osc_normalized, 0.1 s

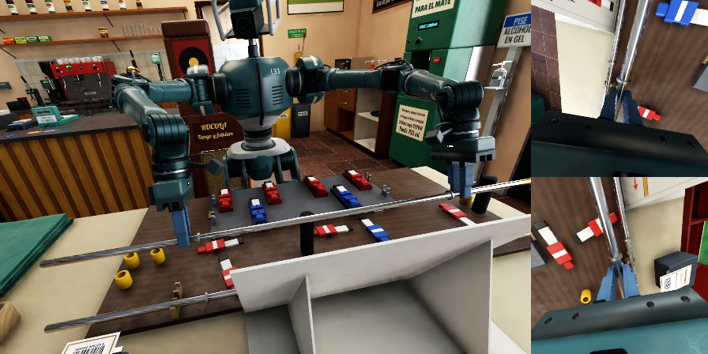R 650 -248 138, 29 0 -96, 96 0 29, 13. L 650 363 139, 29 0 -96, -96 0 -29, 13. Base. Camera 1054 -136 438, -90 13 -43, 17 98 -7

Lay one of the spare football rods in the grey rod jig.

[-0.162, -0.003, 0.015, -0.014, 0.041, 0.000, 1.00, -0.160, -0.003, 0.021, 0.002, 0.036, -0.001, 1.00, 0.000, 0.000, 0.000]
